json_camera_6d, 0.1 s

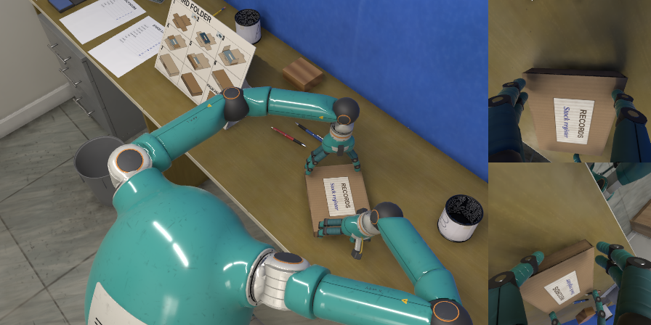R 254 196 1394, -31 30 90, -94 -26 -24, 79, tips 0 -48 145, 12 48 147, -12 48 147. L 262 16 1528, -1 64 77, 100 -1 2, 126, tips 0 74 146, 12 -73 146, -12 -73 147. Base. Camera 1302, -7 -60 -80
{"right": {"position": [0.254, 0.196, 1.394], "rotation": [-0.166, 0.917, -0.364, -0.935, -0.264, -0.237], "gripper": 0.079, "thumb": [0.000, -0.048, 0.145], "index": [0.012, 0.048, 0.147], "middle": [-0.012, 0.048, 0.147]}, "left": {"position": [0.262, 0.016, 1.528], "rotation": [-0.022, -0.768, 0.641, 1.000, -0.009, 0.024], "gripper": 0.126, "thumb": [0.000, 0.074, 0.146], "index": [0.012, -0.073, 0.146], "middle": [-0.012, -0.073, 0.147]}, "base": [0.000, 0.000, 0.000]}

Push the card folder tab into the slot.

{"right": {"position": [0.255, 0.196, 1.395], "rotation": [-0.166, 0.916, -0.364, -0.935, -0.264, -0.237], "gripper": 0.079, "thumb": [0.000, -0.048, 0.146], "index": [0.012, 0.048, 0.147], "middle": [-0.012, 0.048, 0.147]}, "left": {"position": [0.260, 0.019, 1.533], "rotation": [-0.020, -0.765, 0.643, 0.999, 0.010, 0.043], "gripper": 0.126, "thumb": [0.000, 0.075, 0.145], "index": [0.012, -0.073, 0.146], "middle": [-0.012, -0.073, 0.147]}, "base": [0.000, 0.000, 0.001]}
